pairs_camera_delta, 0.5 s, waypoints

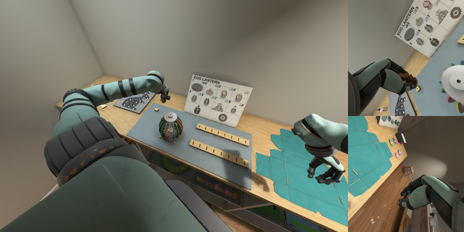R 512 220 419, -13 89 44, 87 31 -37, 9, tips 13 28 105, 17 50 105, 4 50 105. L -62 -101 691, -16 60 79, -42 68 -60, 7, tips 13 -29 104, 17 -49 106, 3 -49 105. Base. Head 44 48. Camera 717, 0 -67 -75

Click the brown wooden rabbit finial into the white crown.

R: position x=+0 y=+0 z=+0 thumb thumb_x=+0 thumb_y=+0 thumb_z=+0 index index_x=+0 index_y=+0 index_z=+0 middle middle_x=+0 middle_y=+0 middle_z=+0 | L: position x=+38 y=+58 z=-43 rotation rx=-0.5 ry=+0.9 rz=+0.4 grip=-7 thumb thumb_x=+0 thumb_y=-12 thumb_z=-4 index index_x=-1 index_y=+9 index_z=-3 middle middle_x=+0 middle_y=+4 middle_z=-2 | base forward=+0 left=+0 turn_left=+0.0
